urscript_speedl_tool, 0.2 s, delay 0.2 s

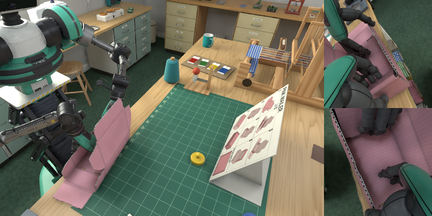R -305 688 537, -46 88 -10, 87 47 17, 75, tips 17 21 126, 21 106 124, 0 117 123, -12 107 121, -28 103 103. L -213 691 682, 0 100 2, 37 -2 93, 33, tips 17 -32 124, 22 -80 125, 4 -80 125, -12 -77 122, -28 -77 109. Base. Camera 1615, 2 64 77, 100 -3 0

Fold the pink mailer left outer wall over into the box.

speedl(in_tool([0.000, 0.000, 0.000, 0.00, 0.00, 0.00]), a=5) # right
rq_move(43) # right
set_thumb([0.007, -0.036, -0.008]) # right
set_index([0.000, 0.000, 0.000]) # right
set_middle([0.000, 0.000, 0.000]) # right
set_ring([0.000, 0.000, 0.000]) # right
set_little([0.000, 0.000, 0.000]) # right
speedl(in_tool([-0.002, 0.002, 0.000, 0.00, 0.00, 0.00]), a=5) # left
rq_move(129) # left
set_thumb([-0.007, 0.061, 0.002]) # left
set_index([-0.001, -0.023, 0.000]) # left
set_middle([0.000, -0.022, 0.000]) # left
set_ring([0.000, -0.017, 0.000]) # left
set_little([0.000, -0.023, 0.000]) # left
set_base([0.000, 0.000, 0.00])
